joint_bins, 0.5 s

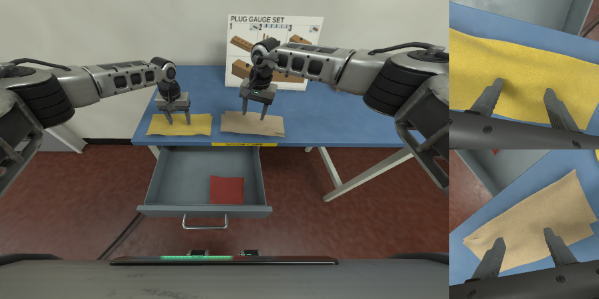R joints 85 18 -95 62 -91 82 -112, 555 -111 935, -1 0 -100, 40 92 -1, 60. L joints 82 23 -100 56 91 -75 -147, 570 184 884, 0 1 -100, 1 100 1, 64. Torso joints 456. Base. Head 0 54. Camera 113 0 1319, 58 0 -81, 0 -100 0

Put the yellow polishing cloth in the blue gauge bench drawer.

125 119 129 99 129 127 54 146 127 127 128 127 127 129 128 148 128 128 128 128 128 128
